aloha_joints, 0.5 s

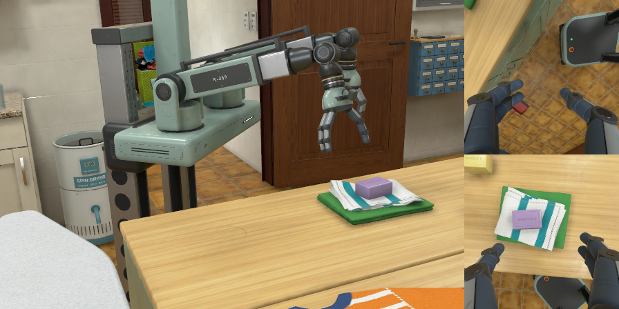R joints 1 103 63 -12 -86 126, 588 -229 1010, 27 -21 -94, -61 -79 0, 120, tips 0 -69 146, 12 68 147, -12 67 147. L joints -10 104 76 0 -104 0, 523 85 1013, 0 0 -100, -98 18 0, 58, tips 0 38 145, 12 -37 147, -12 -37 147. Torso joints 624. Camera 853 -1560 1404, -39 87 -30, 92 40 -4
[-0.180, 1.823, 0.076, -0.003, -1.823, -0.003, 0.46, 0.000, 0.038, 0.145, 0.012, -0.037, 0.147, -0.012, -0.037, 0.147, 0.016, 1.792, 0.063, -0.207, -1.506, 2.199, 0.95, 0.000, -0.069, 0.146, 0.012, 0.068, 0.147, -0.012, 0.067, 0.147, 0.624]

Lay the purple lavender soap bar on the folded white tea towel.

[-0.180, 1.823, 0.076, -0.003, -1.823, -0.003, 0.46, 0.000, 0.038, 0.145, 0.012, -0.037, 0.147, -0.012, -0.038, 0.147, 0.111, 1.862, 0.089, -0.005, -1.857, 2.119, 0.95, 0.000, -0.069, 0.146, 0.012, 0.068, 0.147, -0.012, 0.068, 0.147, 0.624]
